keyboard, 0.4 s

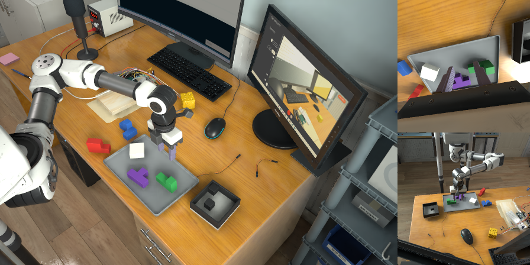R -91 811 682, 0 100 0, 71 0 -70, 45. Base. Camera 1661, 1 73 69, 100 -2 0

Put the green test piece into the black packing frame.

> d2 f21 s12
